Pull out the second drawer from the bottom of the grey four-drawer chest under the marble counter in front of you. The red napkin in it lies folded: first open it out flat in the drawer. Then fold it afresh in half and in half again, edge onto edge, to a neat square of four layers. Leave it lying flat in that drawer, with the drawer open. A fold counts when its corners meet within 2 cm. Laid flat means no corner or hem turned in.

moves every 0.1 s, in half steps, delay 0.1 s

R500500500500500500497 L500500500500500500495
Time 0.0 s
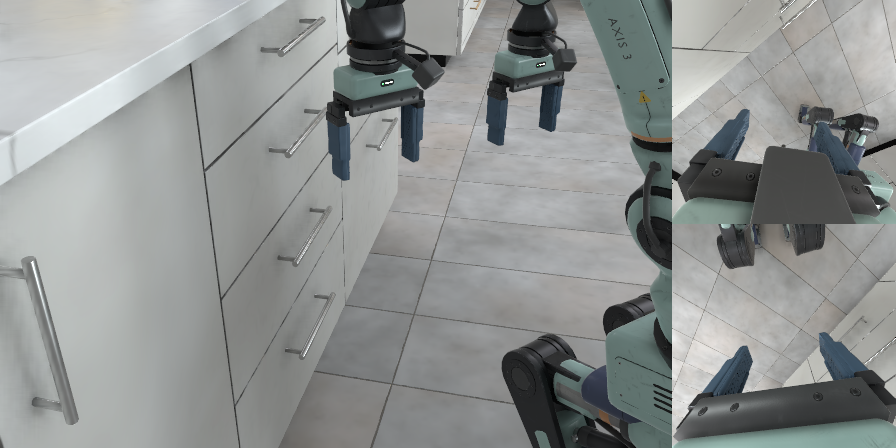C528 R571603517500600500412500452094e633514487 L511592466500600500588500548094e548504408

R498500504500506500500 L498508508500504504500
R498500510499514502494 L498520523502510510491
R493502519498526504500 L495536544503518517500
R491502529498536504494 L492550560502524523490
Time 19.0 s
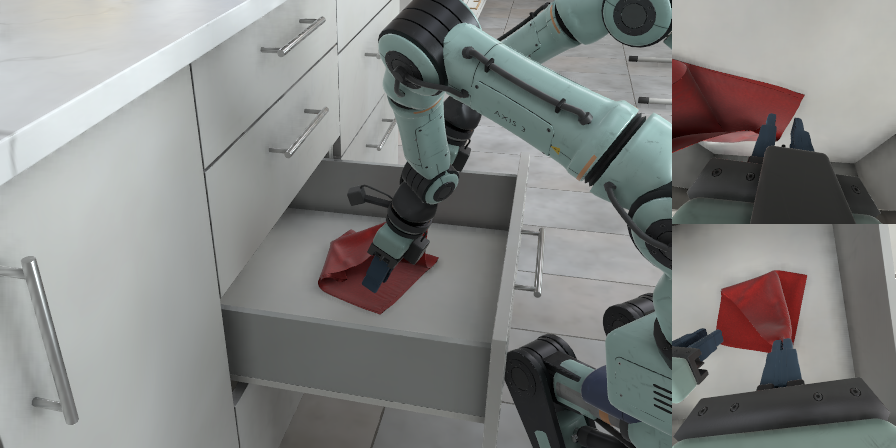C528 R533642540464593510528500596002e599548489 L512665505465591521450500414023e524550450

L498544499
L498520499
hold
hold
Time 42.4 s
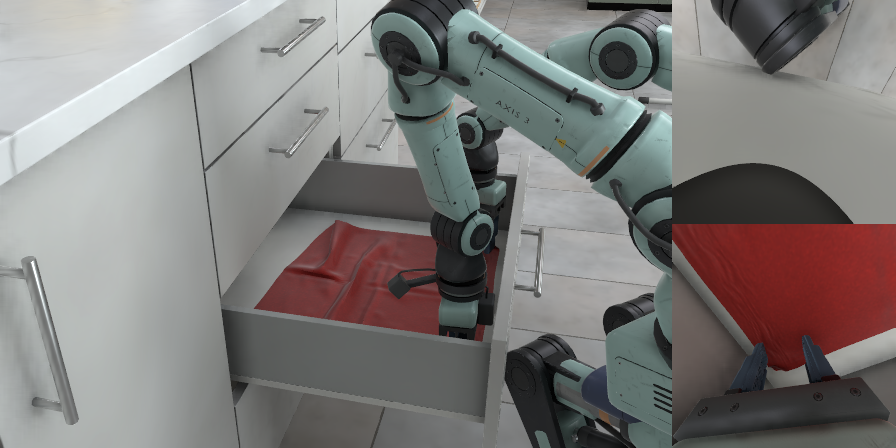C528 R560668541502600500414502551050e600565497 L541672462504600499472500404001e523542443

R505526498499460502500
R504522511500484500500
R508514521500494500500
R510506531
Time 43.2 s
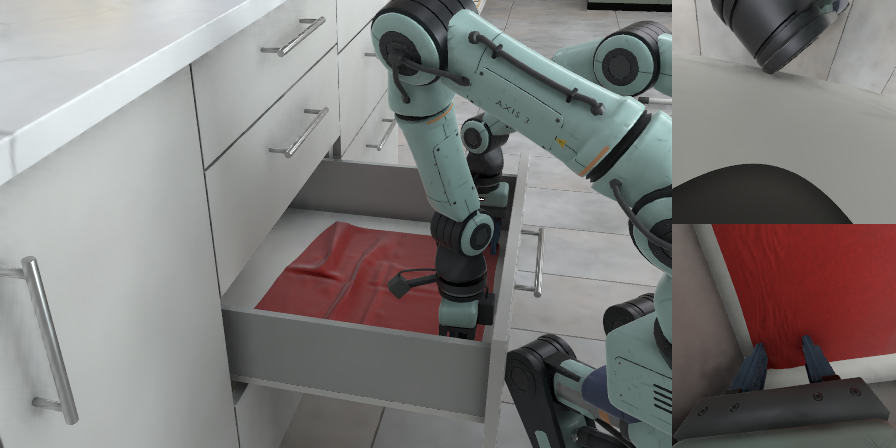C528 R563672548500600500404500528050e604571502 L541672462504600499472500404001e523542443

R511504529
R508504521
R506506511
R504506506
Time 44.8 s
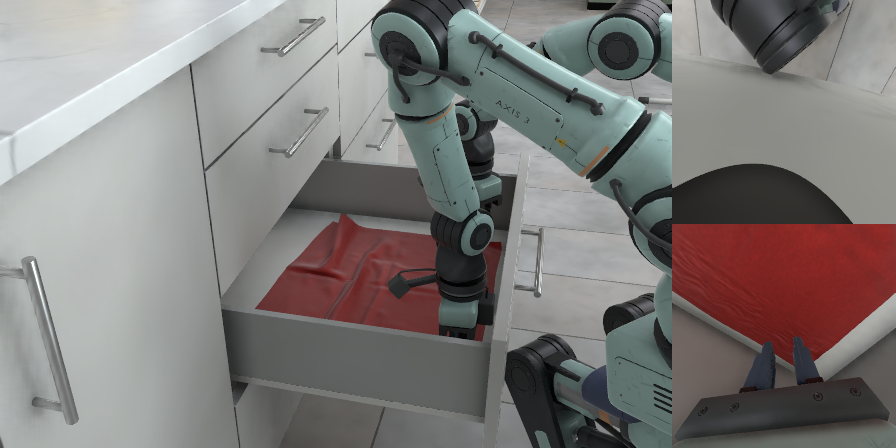C528 R558661531507600498463505593027e595558489 L541672462504600499472500404001e523542443

R485500398505592485497
R491504401506582483500
R498506409504568482500
R500506428503550484500
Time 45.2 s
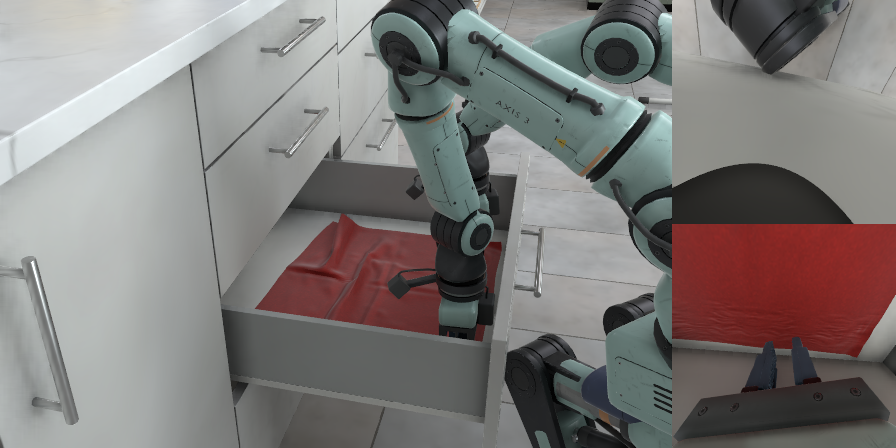C528 R556661515515599496512503599024e589556476 L541672462504600499472500404001e523542443

R502506444502536486500
R502504468
hold
R501500498500502500500
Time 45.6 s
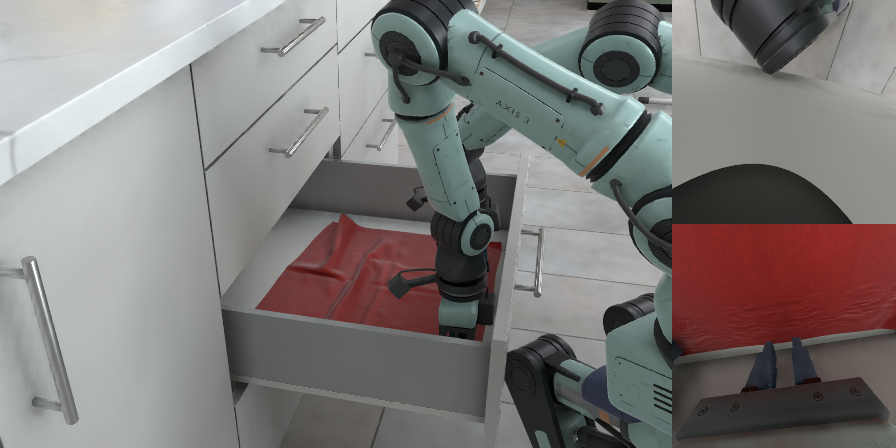C528 R557662507520598494527500596024e586557471 L541672462504600499472500404001e523542443

R500500500
hold
R500504500
R503530499
R505556498
R508562497
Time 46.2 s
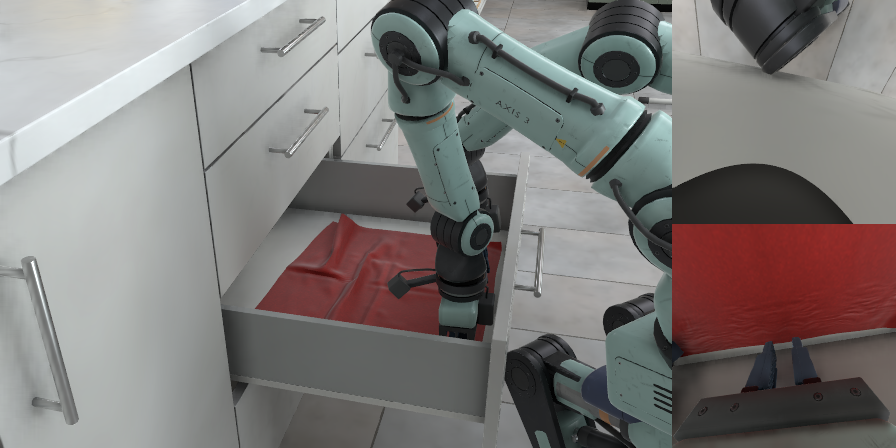C528 R557664507520598494528500596024e586559472 L541671462504600499472500404001e523542443

R505544498 L498502499
R502522501 L497504501501500503500
R500512500 L496506500501500507510
L495506497
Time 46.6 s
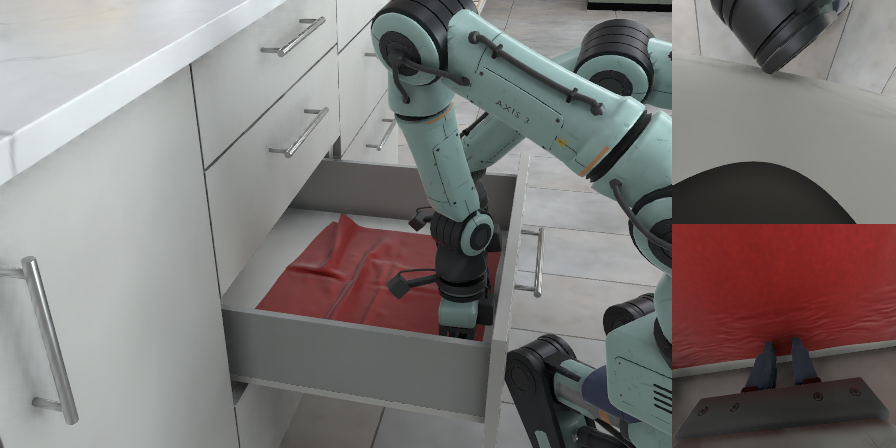C528 R558672507520598494528500596024e585563472 L541672462503600499472500404001e522543443

L493506490502500505517
L493504486
L493504481502500501504
L495504482
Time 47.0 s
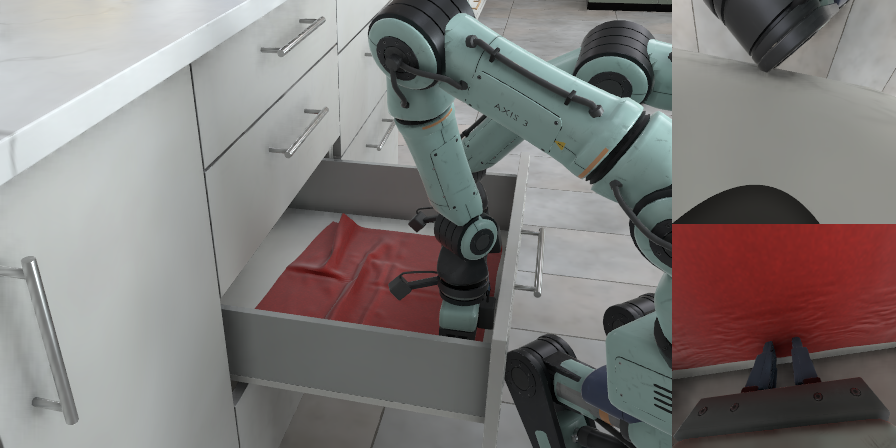C528 R557672507520598494528500596024e585563472 L540672461500600500472500404029e521543441

L495502482
L494492489
L495478496
L491454515
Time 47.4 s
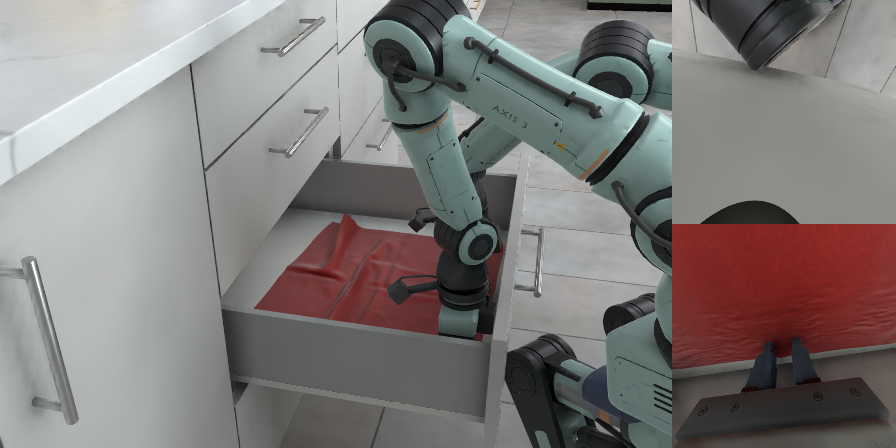C528 R557672507520598494528500596024e585563472 L539672458500600501472501404030e521542440

L487436534
L484434548
L488444550
L495466535
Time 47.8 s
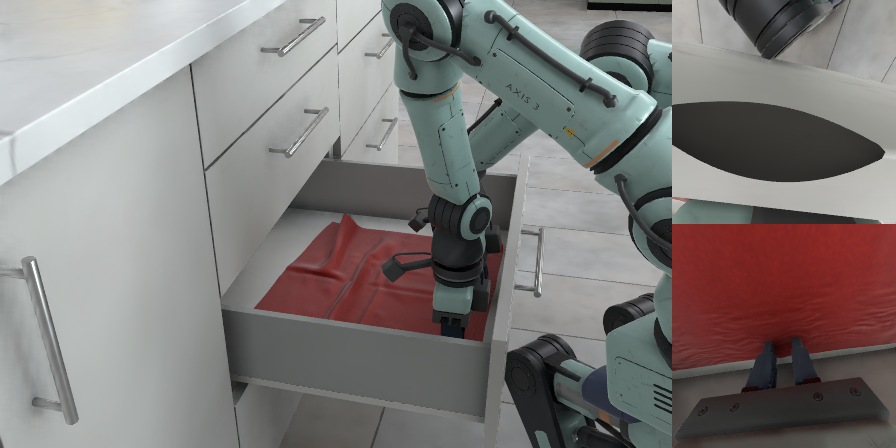C528 R557672507520598494528500596024e585563472 L537662463500600501472501404030e527532439

hold
hold
hold
hold
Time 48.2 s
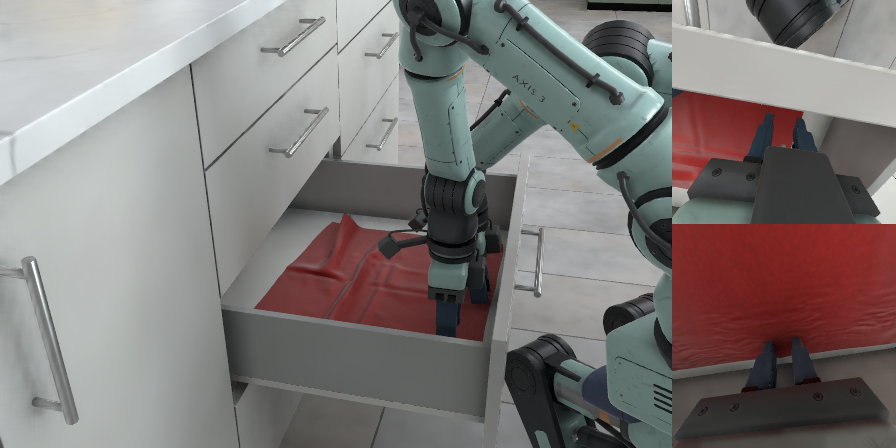C528 R557672507520598494528500596024e585563472 L537659467500600500472500404030e527531439

L488496503500480500500
L474492508500458500500
L453486516500430500500
L442482520498412499500
L431482525498400499500
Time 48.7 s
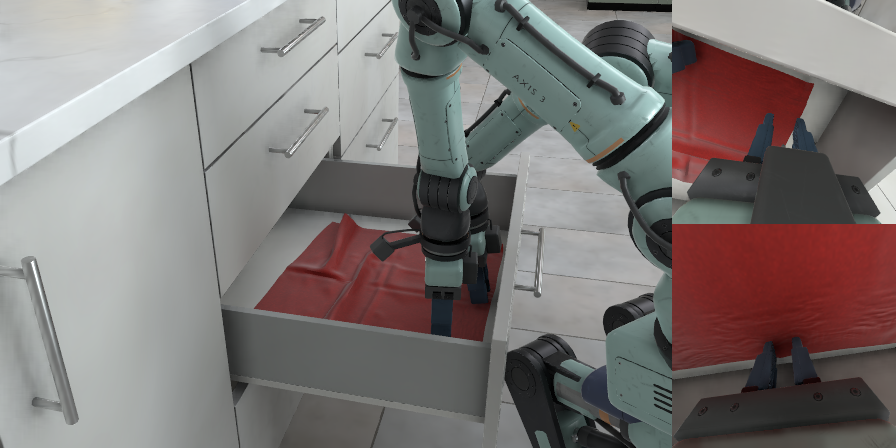C528 R557672507520598494528500596024e585563472 L532657468500600501497501400030e527531436

L428484526498394499500
L425488529500394500500
L423492533502394501500
L423496544505394503500
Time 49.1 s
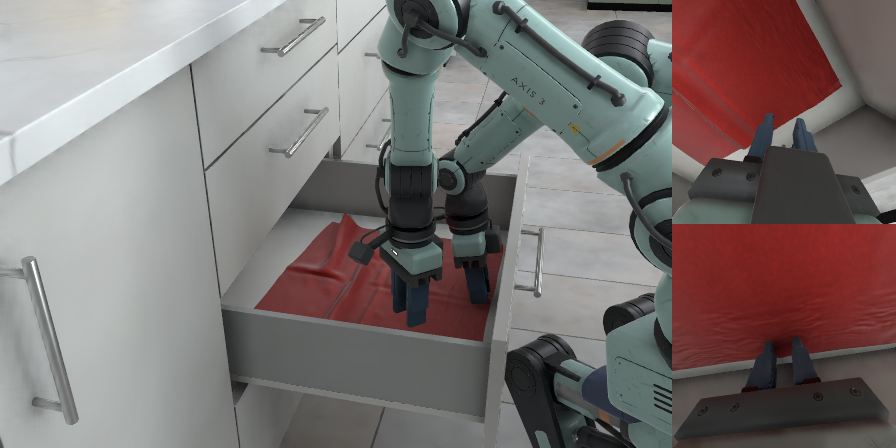C528 R557672507520598494528500596024e585563472 L520655472500600500556500417030e525532435

L424500555511396505500
L429504577521398507500
L434506595531402510500
L438508615542406513500
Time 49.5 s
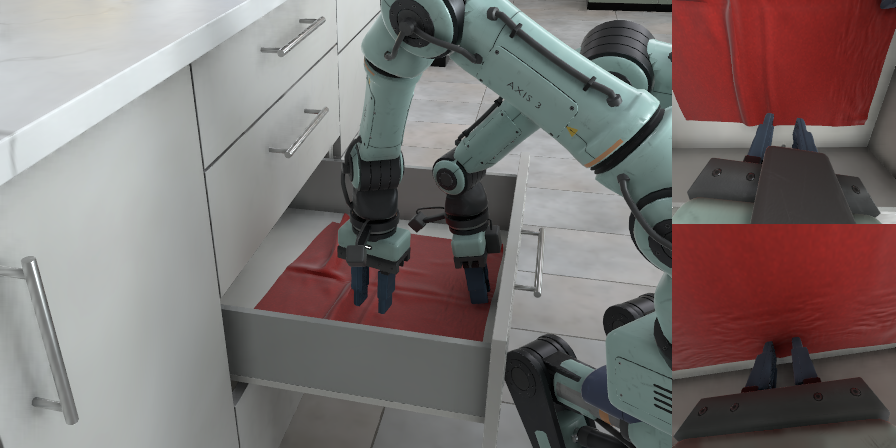C528 R557672507520598494528500596024e585563472 L507655482496600506593506464030e525535440

L444510626550412512500
L448512632552422511500
L450512636552432506500
L455514636550444506500
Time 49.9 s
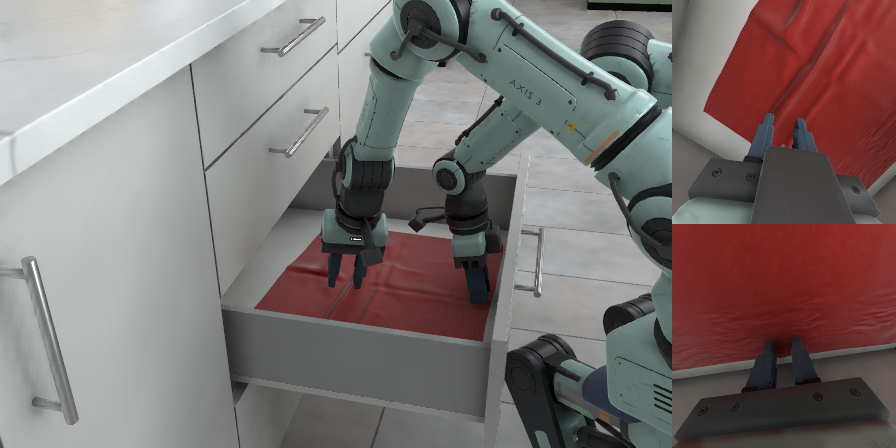C528 R557672507520598494528500596024e585563472 L497657503480594527597515517030e531541452

L460514638551452504500
L467516637548460505500
L473516640547468504500
L478518638542476504500
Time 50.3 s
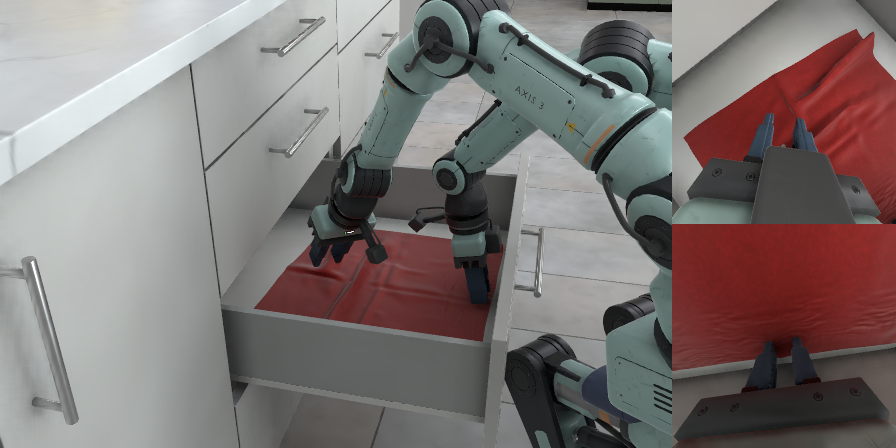C528 R557672507520598494528500596024e585563472 L490659526468583546588508547030e538553465

L481522632540482505500
L481536603526488505500
L481548570
L482550540
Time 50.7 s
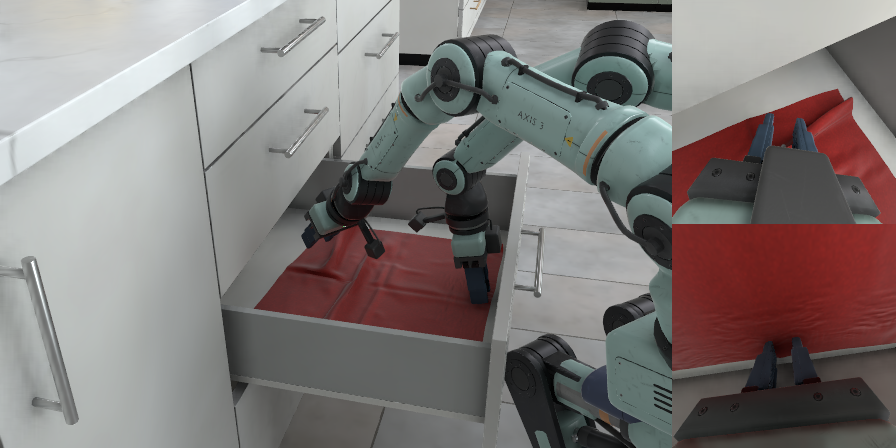C528 R557672507520598494528500596024e585563472 L486663547460571558582500557030e542570471

L485542522
L491528509
L497518503
hold
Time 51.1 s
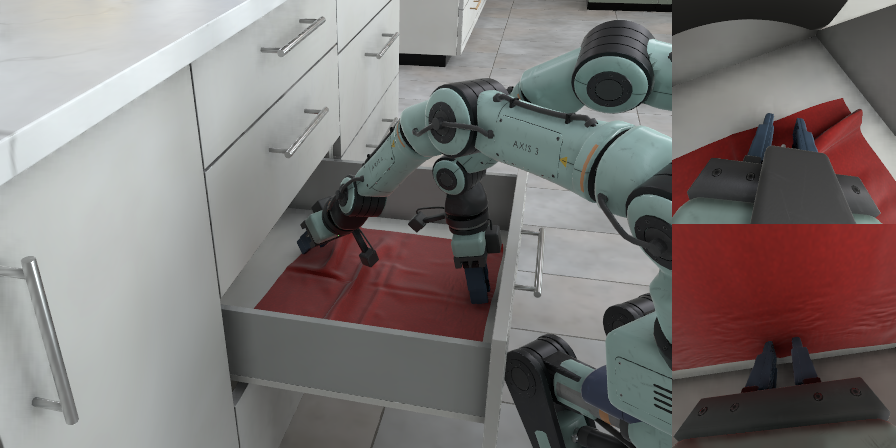C528 R557672507520598494528500596024e585563472 L484670551459571558582500558030e541579471

hold
hold
L494506499500498500500
L487506500500494500500
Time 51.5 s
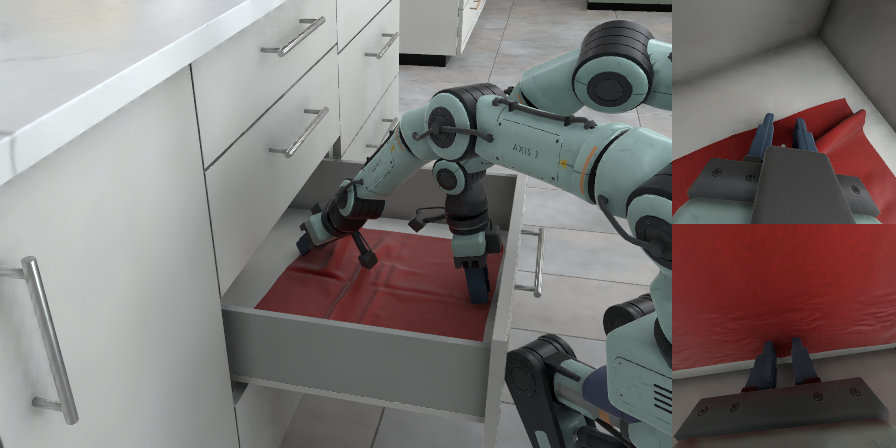C528 R557672507520598494528500596024e585563472 L484670551459571558582500558030e541579471

L475506502500488500500
L469506501500486500500
L464506501500484500500
L464506501502484501500
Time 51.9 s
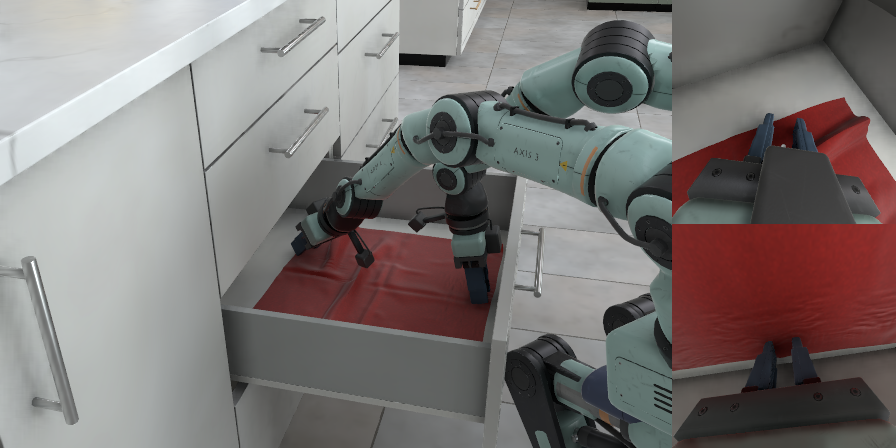C528 R557672507520598494528500596024e585563472 L480670551455570556578500562030e542584471

L473506501502486501500
L482506501500490500500
L491506500
L495506497498496499500
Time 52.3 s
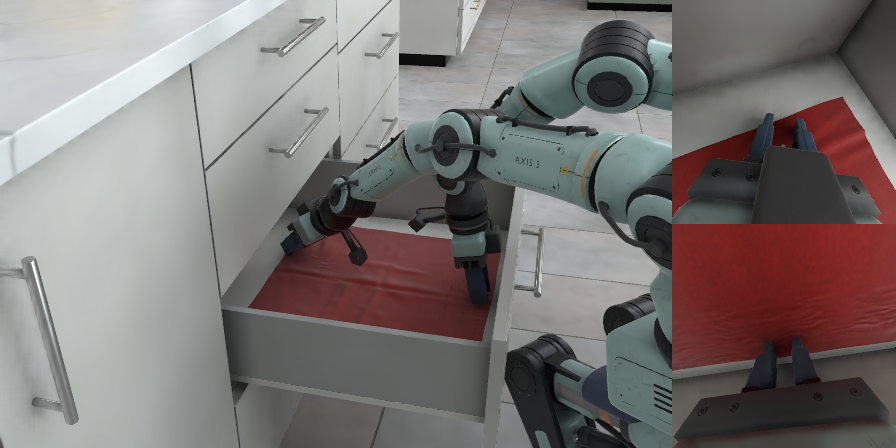C528 R557672507520598494528500596024e585563472 L476670552451569553573500568030e543588471

hold
L499506497
hold
hold
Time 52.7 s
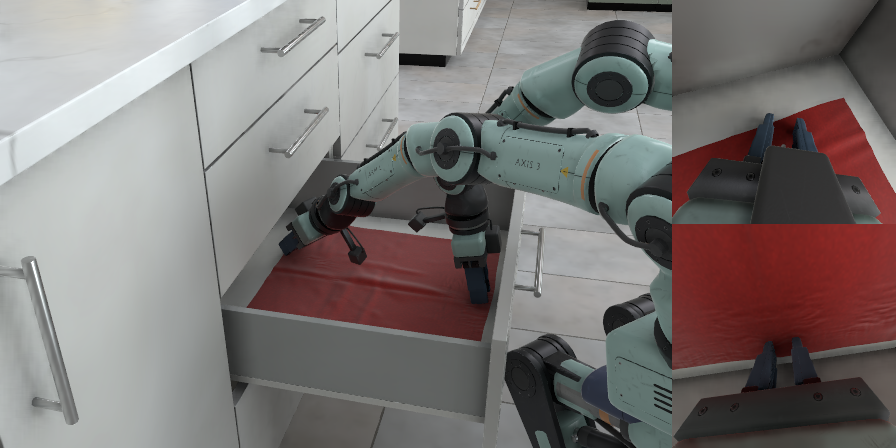C528 R557672507520598494528500596024e585563472 L475670552450569553573500569030e543589471

R500494500 L502496496
R498484499501502498500 L503488495
R498482499
hold
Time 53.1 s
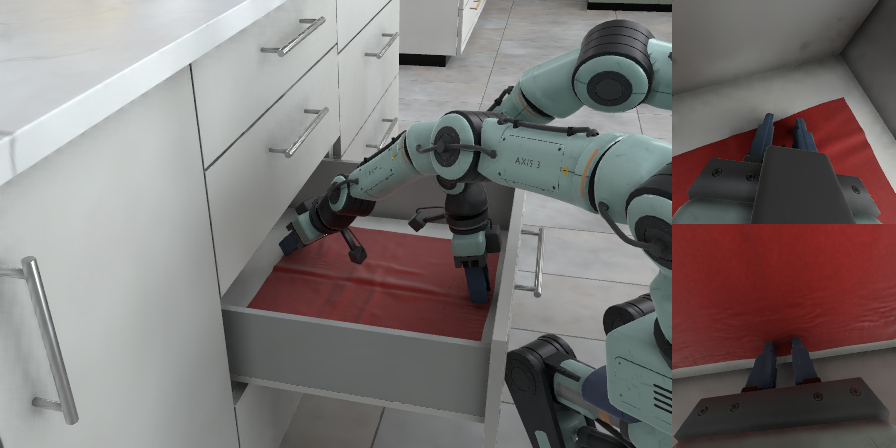C528 R557670507520598494528500596024e585562472 L476669551451570552573500569030e543586472

hold
L500500500e489498495
Le488496492
hold
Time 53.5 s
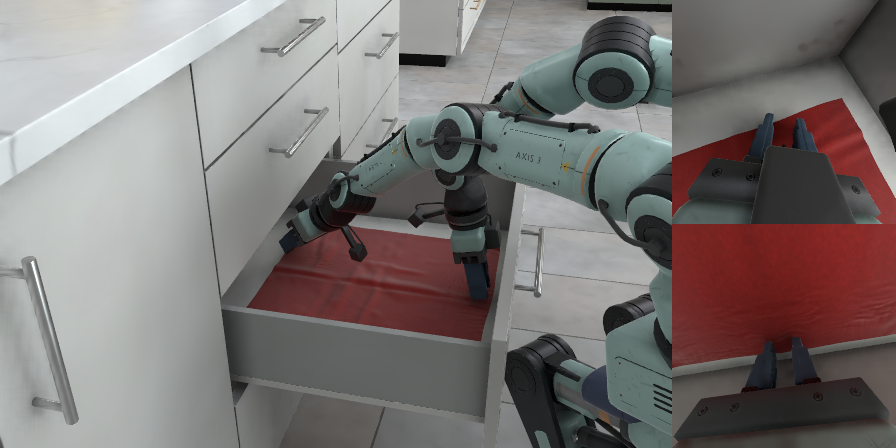C528 R557669507520598494529500596024e585562471 L476668551451570552573500569030e542585471

hold
Le490498493
hold
R498490499 L503494495501494498500
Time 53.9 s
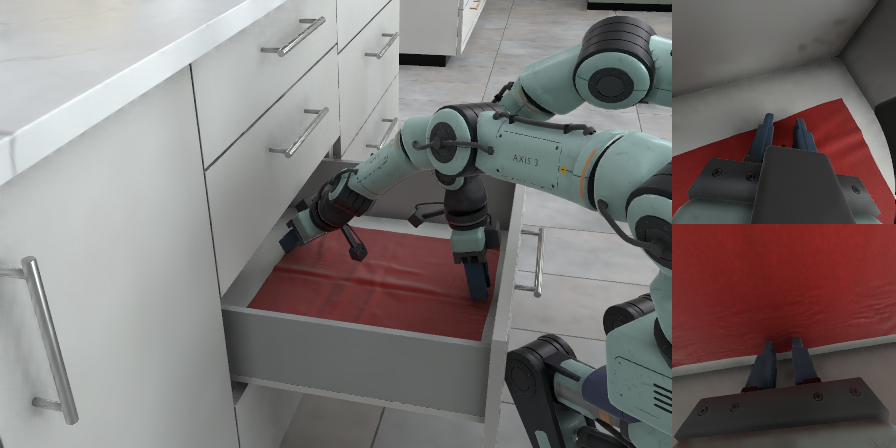C528 R557669507520598494528500596024e585562471 L476668551451570552572500569030e541585470

R496472498500502500500 L507480479499478497500e527458519
R495460497 L512472470497470497500
R496468498 L507476475496474498500
hold
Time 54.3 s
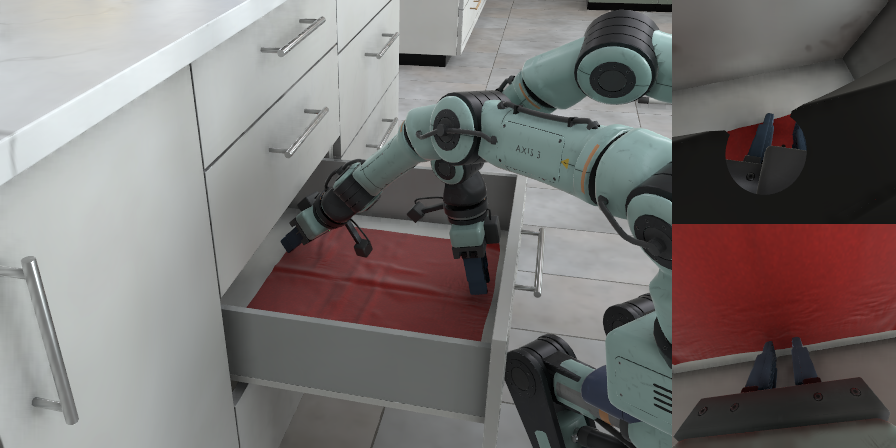C528 R557665506520598494529500596024e586558471 L477665548446571546564499577030e545578473

R500496500 L500498491498492499496e496492498
R500492500500502500500 L497496474499482497500e502482501
R498486499 L492492450498466495496e509470504
L490490431496454494500e509464504
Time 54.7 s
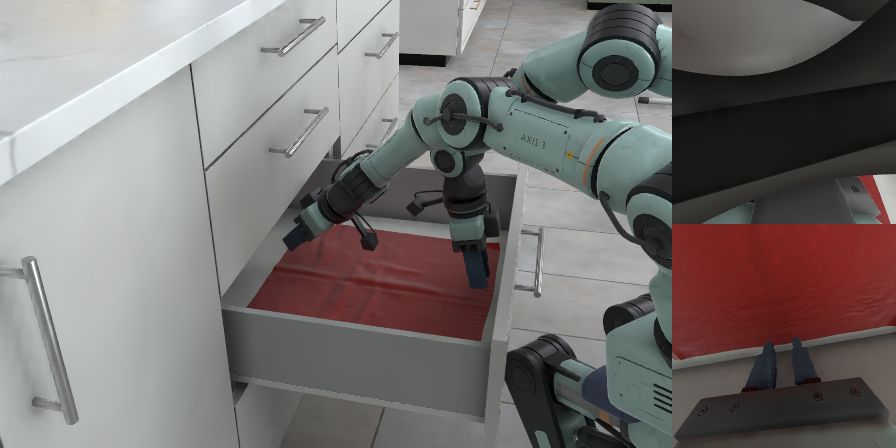C528 R557663506520598494530500595024e586557470 L476664545443571540557500582024e546575474

L489490429496452494500e504468502
L490492440497460497500e497474497
L495496458497472497500e496486498
L498498479498484499500
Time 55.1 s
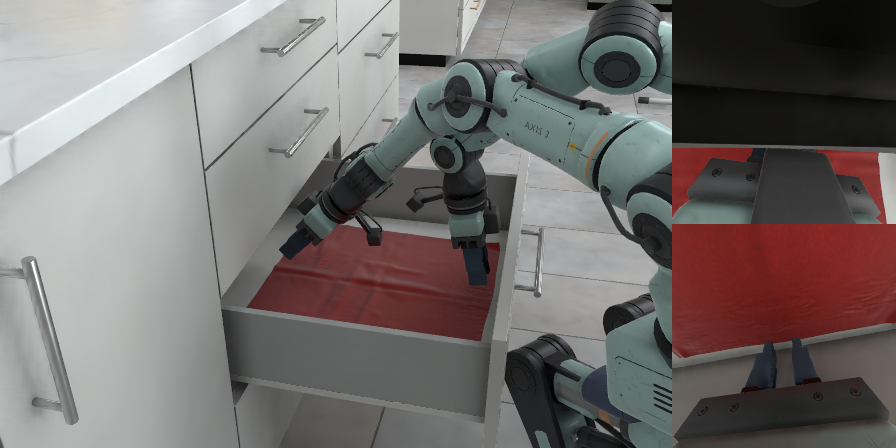C528 R556662506520598494530500595024e586557470 L475662534437574524535499594024e546571474

hold
hold
hold
R503530497 L474526508
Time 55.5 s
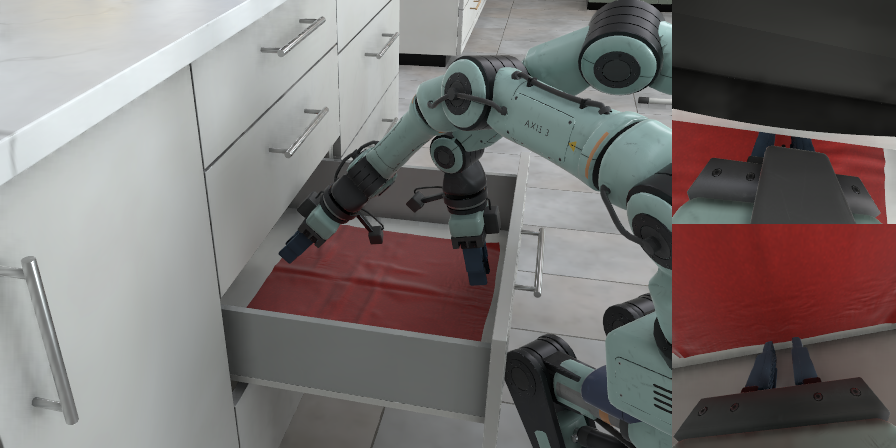C528 R556662506520598494530500595024e586557470 L475662532436574520530500595024e546571474

R507558494 L454546514
R508564493 L451552510
R504544495 L472536504
R501522498 L490518502
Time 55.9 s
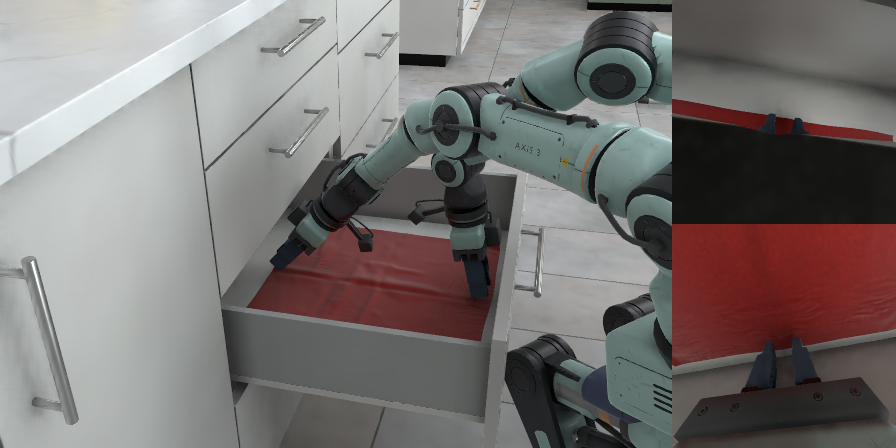C528 R557670505520598494530500595024e585562471 L469669534436574520530500595024e541584471

R500512500 L499512502
L498510499500500500497
hold
hold
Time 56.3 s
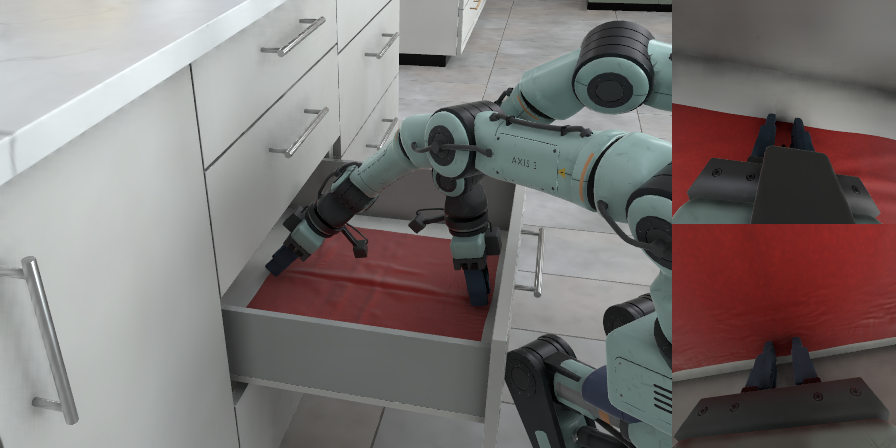C528 R557672505520598494530500595024e585563471 L468670534436574520530500595022e541585471

hold
hold
L501508498
L501508498500500500503
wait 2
L501508498499500497497
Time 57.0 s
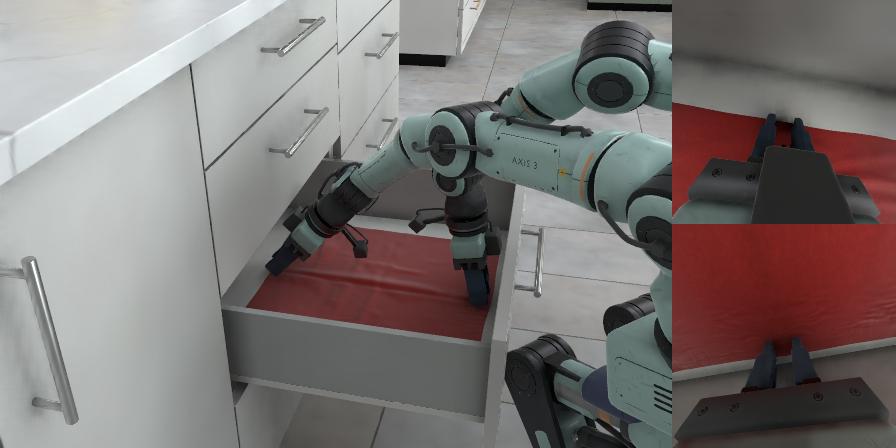C528 R557672505520598494530500595024e585563471 L468670534436574521530500595024e541585471

hold
hold
hold
R500506500500500500493 L501508498500500500493
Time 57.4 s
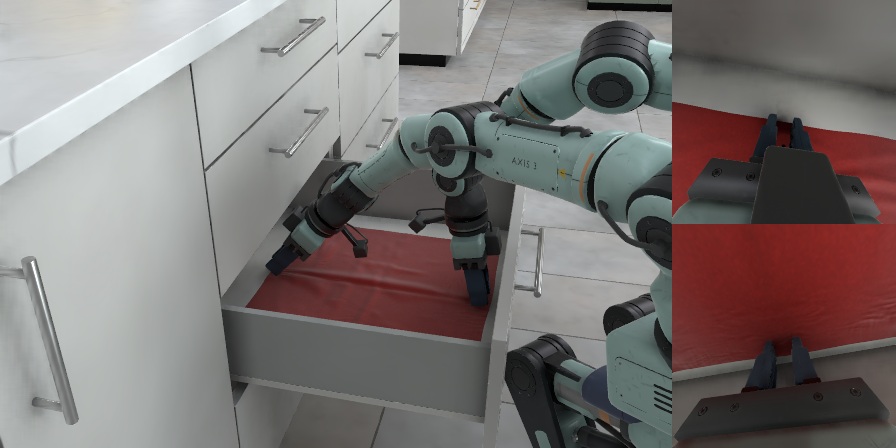C528 R557672505520598494530500595024e585563471 L468670534436574521530500595022e541585470

hold
R502504501500500500493 L501508498498500499494
hold
R503504499498500499495 L502508496498500499497
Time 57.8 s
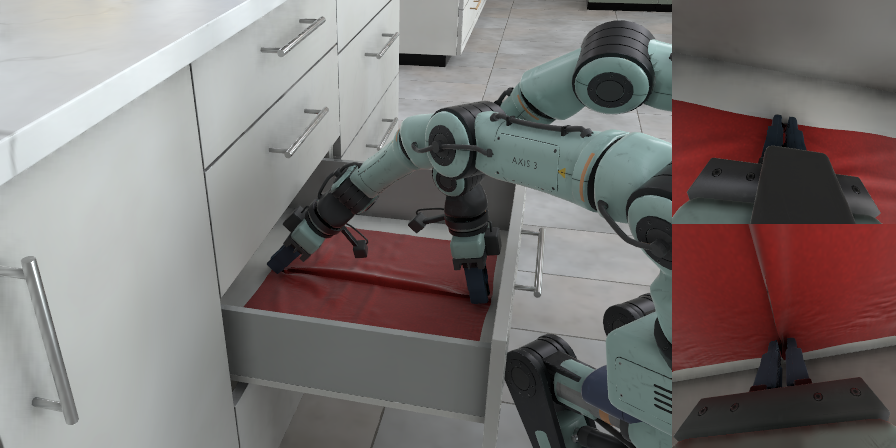C528 R557672506519598494530500595012e585563471 L468670534436574520530500595008e541586470

hold
R503504499498500499497
hold
L502508496499500497497
